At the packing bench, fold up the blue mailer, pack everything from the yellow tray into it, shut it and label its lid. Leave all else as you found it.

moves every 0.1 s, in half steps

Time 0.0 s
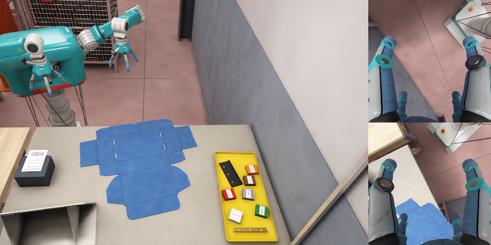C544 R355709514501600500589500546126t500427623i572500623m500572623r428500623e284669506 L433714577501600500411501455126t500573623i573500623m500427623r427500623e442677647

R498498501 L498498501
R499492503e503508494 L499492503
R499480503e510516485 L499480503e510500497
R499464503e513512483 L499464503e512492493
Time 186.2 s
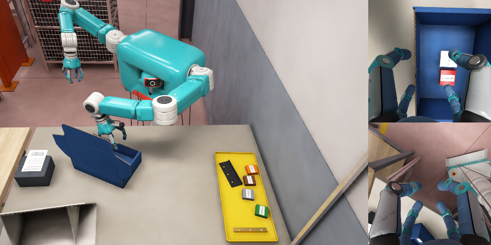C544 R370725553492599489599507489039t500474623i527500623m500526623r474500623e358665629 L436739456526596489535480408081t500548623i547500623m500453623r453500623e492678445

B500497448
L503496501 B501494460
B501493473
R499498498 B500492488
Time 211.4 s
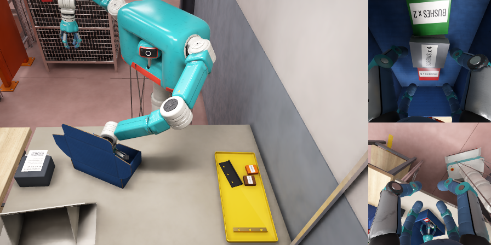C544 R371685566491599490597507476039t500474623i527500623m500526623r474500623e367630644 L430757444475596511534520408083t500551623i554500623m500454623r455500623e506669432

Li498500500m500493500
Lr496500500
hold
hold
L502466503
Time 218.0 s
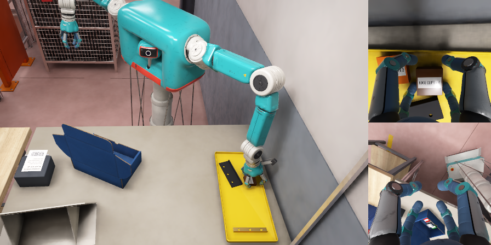C544 R371685566490599490597507476039t500474623i527500623m500526623r474500623e367630644 L598761429528596501571480432061t500535623i535500623m500461623r461500624e583639448

L501460502m500507500r507500499
L497430502m500507499r508500499
L489408504m500508499r508500499
L471408506501502502500m500509499r509500499
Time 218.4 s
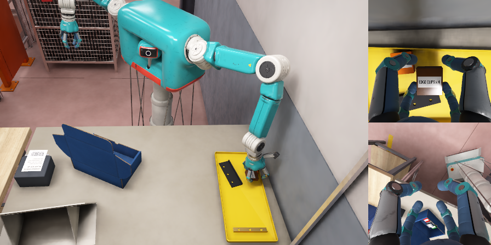C544 R371685566490599490597507476039t500474623i527500623m500526623r474500623e367630644 L597748429528596501571480432060t500535623i535500623m500461624r461500624e588629456

L440432508501506502500
L410460509500508500500m500510498r510500498
L394480509502508499500
L392492510502508499500m500511498r511500498
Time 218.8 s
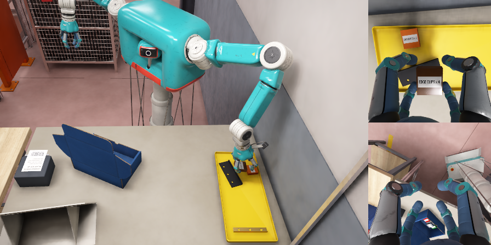C544 R371685566490599490597507476039t500474623i527500623m500526623r474500623e367630644 L579737431528596500567480429060t500535623i535500623m500462624r461500624e590625461

L393496512500508500500
L393494512500508500500m500511497
L392494510500508500500m500512497r512500497
L392496510500508500500
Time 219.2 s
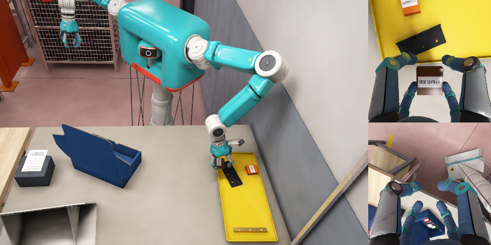C544 R371685566490599490597507476039t500474623i527500623m500526623r474500623e367630644 L555737433528596498563480425059t500535623i535500623m500462623r462500624e585630452

L391496511501508502500m500512497r513500497
L391494511501508502500m500513497r513500497
L392494513500510500500r514500497e431534443
L391494511500510500500
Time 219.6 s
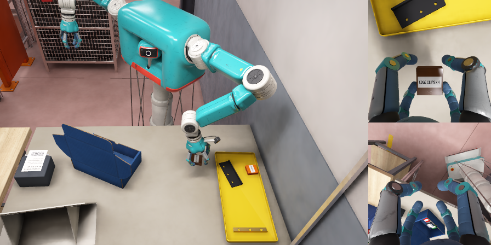C544 R371685566490599490597507476039t500474623i527500623m500526623r474500623e367630644 L531736436527596496558481421059t500535623i535500623m500462623r462500623e572638439

L392494510500508500500m500514497
L392494513500508500500r515500497
L391494511500508500500r515500496
L391494511500508500500m500515496r516500496
